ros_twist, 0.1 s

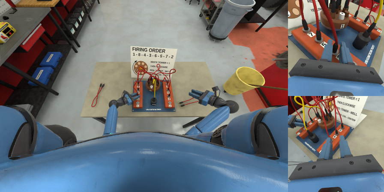R 432 -349 221, 66 61 -45, 68 -73 0, 23. L 485 55 81, 54 -77 -35, -82 -58 0, 23. Base. Head 0 63. Camera 94 0 832, 45 0 -89, 0 -100 0

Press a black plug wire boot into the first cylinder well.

right_twist: {linear: {x: 0.000, y: 0.000, z: 0.000}, angular: {x: 0.00, y: 0.00, z: 0.00}}
right_gripper: {position: 0.023}
left_twist: {linear: {x: -0.045, y: 0.071, z: 0.038}, angular: {x: 0.00, y: 0.00, z: 0.00}}
left_gripper: {position: 0.023}
cmd_vel: {linear: {x: 0.000, y: 0.000}, angular: {z: 0.00}}
head: {pan: 0.00, tilt: 0.00}
